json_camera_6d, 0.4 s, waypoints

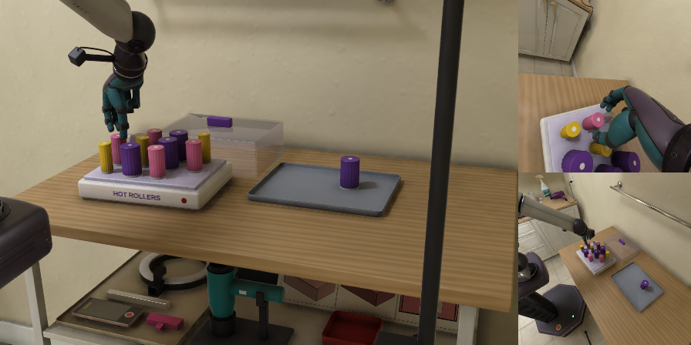R -288 -91 1345, 2 94 34, -46 -29 84, 47, tips 15 16 124, 24 78 126, 7 78 125, -10 40 66, -21 39 60. Base. Camera 488, -2 -94 -34
{"arm": {"position": [-0.288, -0.091, 1.345], "rotation": [-0.889, 0.169, -0.426, -0.458, -0.293, 0.839], "gripper": 0.047, "thumb": [0.015, 0.016, 0.124], "index": [0.024, 0.078, 0.126], "middle": [0.007, 0.078, 0.125], "ring": [-0.010, 0.040, 0.066], "little": [-0.021, 0.039, 0.060]}, "base": [0.000, 0.000, 0.000]}

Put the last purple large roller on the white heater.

{"arm": {"position": [-0.135, -0.121, 1.318], "rotation": [-0.976, 0.088, -0.200, -0.218, -0.326, 0.920], "gripper": 0.047, "thumb": [0.015, 0.015, 0.124], "index": [0.024, 0.078, 0.126], "middle": [0.007, 0.078, 0.125], "ring": [-0.010, 0.040, 0.066], "little": [-0.021, 0.039, 0.060]}, "base": [0.000, 0.000, 0.000]}
